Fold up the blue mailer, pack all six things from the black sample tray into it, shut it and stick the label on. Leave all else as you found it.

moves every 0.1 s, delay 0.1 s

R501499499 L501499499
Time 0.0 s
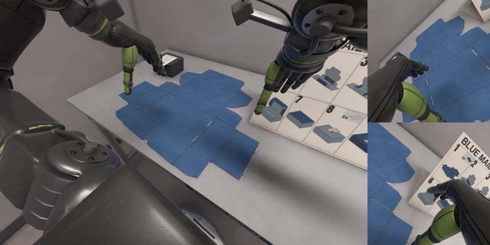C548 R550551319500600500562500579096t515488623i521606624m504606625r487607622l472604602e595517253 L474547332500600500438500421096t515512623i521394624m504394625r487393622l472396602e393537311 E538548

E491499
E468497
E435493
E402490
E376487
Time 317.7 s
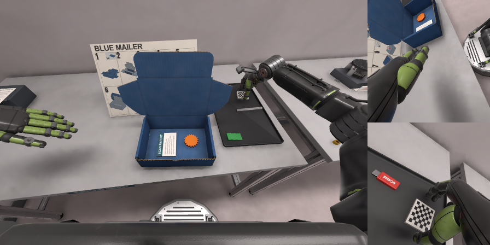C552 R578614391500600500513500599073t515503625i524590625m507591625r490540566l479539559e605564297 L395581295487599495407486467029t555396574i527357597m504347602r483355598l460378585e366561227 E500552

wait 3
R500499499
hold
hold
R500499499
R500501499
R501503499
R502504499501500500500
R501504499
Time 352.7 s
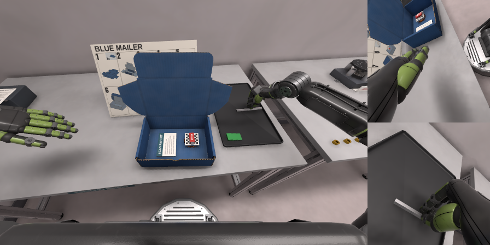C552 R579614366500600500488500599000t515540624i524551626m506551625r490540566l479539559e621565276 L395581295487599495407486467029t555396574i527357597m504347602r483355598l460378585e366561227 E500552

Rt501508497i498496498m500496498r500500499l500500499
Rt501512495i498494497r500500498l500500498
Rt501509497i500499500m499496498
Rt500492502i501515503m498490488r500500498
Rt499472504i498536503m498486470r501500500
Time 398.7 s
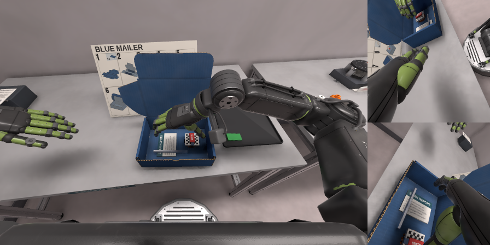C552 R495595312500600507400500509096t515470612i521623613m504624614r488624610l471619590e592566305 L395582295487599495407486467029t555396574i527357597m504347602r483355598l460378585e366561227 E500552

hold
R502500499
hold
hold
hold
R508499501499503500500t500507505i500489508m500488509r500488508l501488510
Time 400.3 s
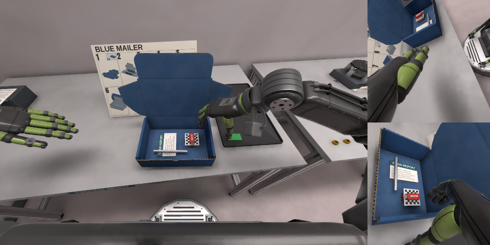C552 R525592317502600501417501555078t515494624i521587625m504587625r488589622l473579609e615562286 L395582295487599495407486467029t555396574i527357597m504347602r483355598l460378585e366561227 E500552

R527501505498517500500t500511500i500488500m500489500r500488500e515492480
R526502506498517500500t500512500i500495500m500495500r500495500
R525502506498517499500t500512500i500496500m500497500r500496500
R522502505498516499500t500512500
R519504505499516499500t500501500
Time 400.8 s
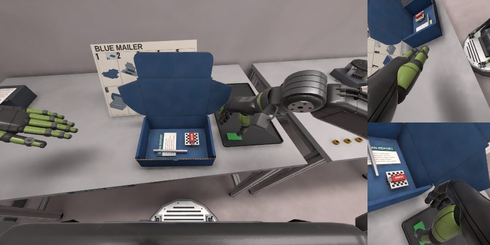C552 R539592320503600497438504578049t515512625i521576625m504575625r488576622l473577609e623559276 L395581295487599495407486467029t555396574i527357597m504347602r483355598l460378585e366561227 E500552

R518507506500517499500t500504500i500496500m500498500
R516510507500517500500t500502500i500499500m500499500
R513512508500517500500t501508499i500497499
R510514508500517500500t500503500i500502500m500501500
R507517507501516500500
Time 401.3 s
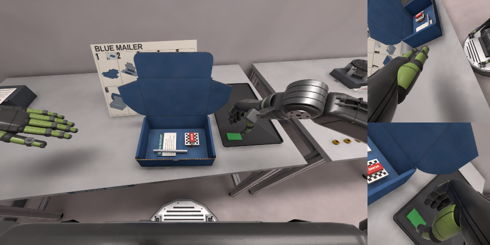C552 R548598324501600495469505595038t515520624i521572625m504574625r488575622l473577609e624560272 L395581295487599495407486467029t555396574i527357597m504347602r483355598l460378585e366561227 E500552

R504520506502516500500
R502523504502515500500
R501525503502512500500
R501522502501507500500
R500517500
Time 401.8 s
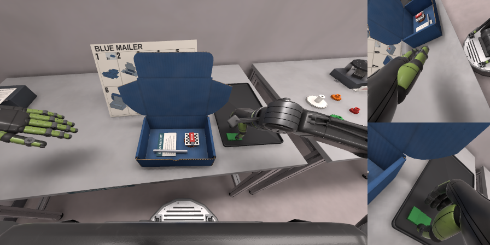C552 R549610326500600497492503600040t515519625i521574625m504574625r488575622l473577609e623565274 L395581295487599495407486467029t555396574i527357597m504347602r483355598l460378585e366561227 E500552

R500509499
hold
R501500500
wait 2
R500501500
R500503500
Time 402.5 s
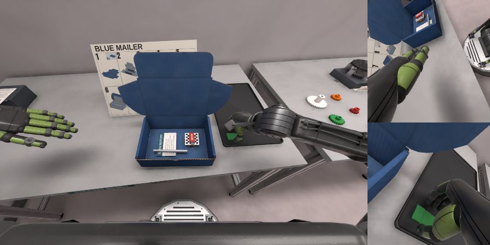C552 R549613326500600497493503600040t515519625i521574625m504574625r488575622l473577609e622568273 L395581295487599495407486467029t555396574i527357597m504347602r483355598l460378585e366561227 E500552

R499503501
R499503501
R499503500
R500503500
R500503500
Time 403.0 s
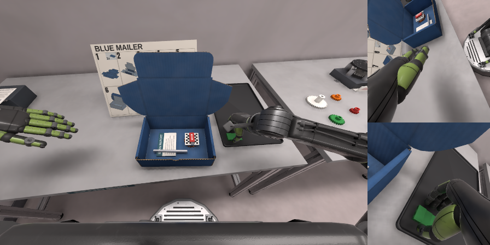C552 R548615326500600497493503600040t515519625i521574625m504574625r488575622l473577609e622569274 L395581295487599495407486467029t555396574i527357597m504347602r483355598l460378585e366561227 E500552

R500503499
R501503499
R501503500
R501502501
R500502500
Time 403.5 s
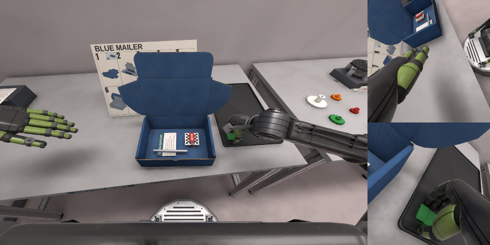C552 R548617326500600497493503600040t515519625i521574625m504574625r488575622l473577609e622570274 L395581295487599495407486467029t555396574i527357597m504347602r483355598l460378585e366561227 E500552

R500503500
R501499500
R501499499
hold
hold
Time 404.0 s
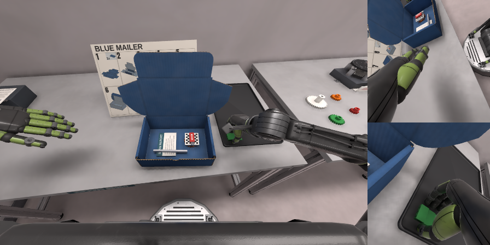C552 R548617326500600498493502600040t515519625i521574625m504574625r488575622l473577609e622570274 L395581295487599495407486467029t555396574i527357597m504347602r483355598l460378585e366561227 E500552

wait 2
Rt500505500i500495500m500495500r500495500l500496500
hold
Rt500505500i500495500m500495500r500495500l500496500
Rt500505500i500495500m500495500r500495500l500495500
Rt500501500i500499500m501500500r500494500l500493500
R500500500t500506498i500497499m500500499
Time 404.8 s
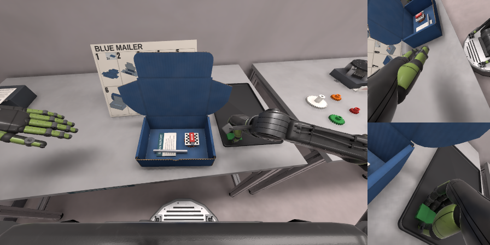C552 R548617326500600497493503600030t515524625i521569626m504569625r488569622l473572609e622570274 L395581295487599495407486467029t555396574i527357597m504347602r483355598l460378585e366561227 E500552

Rt501511497i500495498m500499499
R501501500t501513497i500494498m500497499
Rt501511498
Ri499493499r500498500
hold
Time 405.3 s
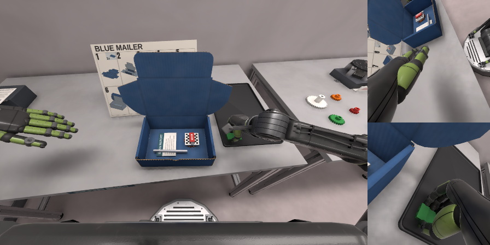C552 R548618327500600498493502600028t516526624i521569625m504569625r488565622l473566609e621570274 L395581295487599495407486467029t555396574i527357597m504347602r483355598l460378585e366561227 E500552

hold
R501501500
hold
hold
R501500500
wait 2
R500492500t500511497
R500483499
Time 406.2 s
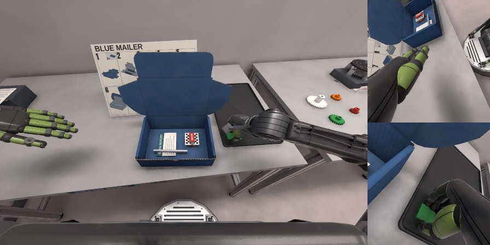C552 R548617327500600498493502600028t516526624i521568625m504569625r488564622l473566609e621570274 L395581295487599495407486467029t555396574i527357597m504347602r483355598l460378585e366561227 E500552

R500473498499496500500t500512497i500492498m500496499l500498500
R500468497498491500500
R500468495498487500500
R499471494499484500500
R497475493499483500500
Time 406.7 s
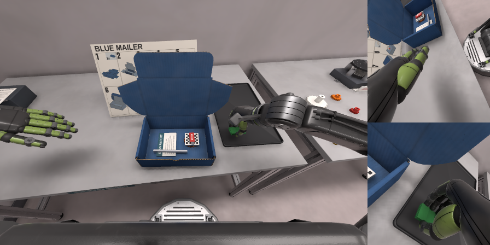C552 R548602325501600495478505597027t515526624i521568625m504569625r488563622l473564609e624562273 L395581295487599495407486467029t555396574i527357597m504347602r483355598l460378585e366561227 E500552

R494479493499483500500
R491483493500483500500
R488487494500483500500
R486491494500483500500
R485495495500483501500
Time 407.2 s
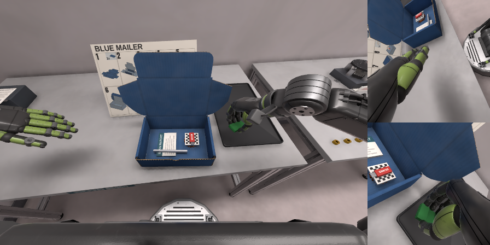C552 R543593321503600496448505585027t515526624i521568625m504569625r488563622l473564609e623560275 L395581295487599495407486467029t555396574i527357597m504347602r483355598l460378585e366561227 E500552

R482497495500483501500
R479498496500484501500e491500515
R475498497500484501500
R472498497501483501500
R472498496501483501500
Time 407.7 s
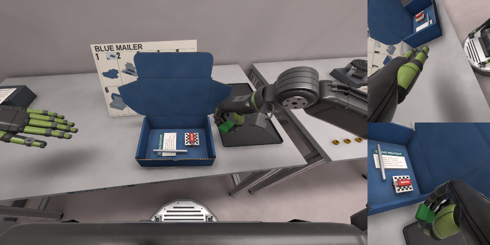C552 R531592319503600497424504564027t515526624i521568625m504569625r488563622l473564609e617561284 L395581295487599495407486467029t555396574i527357597m504347602r483355598l460378585e366561227 E500552

R472498496500483501500
R469499497500483500500
R465500498500484500500
R462500497500484501500
R460499496500484501500
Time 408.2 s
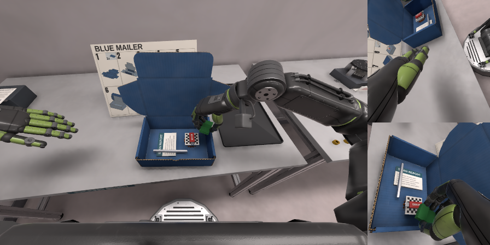C552 R515591318504600498408504540027t515526624i521568625m504569625r488563622l473564609e607563295 L395581295487599495407486467029t555396574i527357597m504347602r483355598l460378585e366561227 E500552

R459499496501484500500
R460501498501484500500
R463504499500485501500
R467509499500487501500t502511498m500495499
R472519500500490501500e474509509
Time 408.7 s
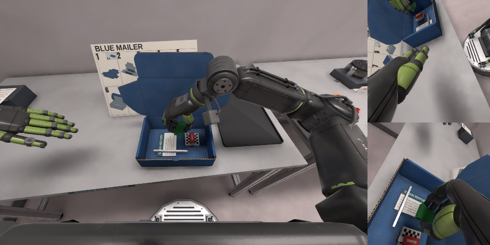C552 R493592316504600500401504510027t514526624i521568625m504569625r488563622l473564609e587565308 L395581295487599495407486467029t555396574i527357597m504347602r483355598l460378585e366561227 E500552

R478528502500493502500
R487533503
R495534502501499501500
R498527501t501512497i500490498r500499500l500499500
R499520499
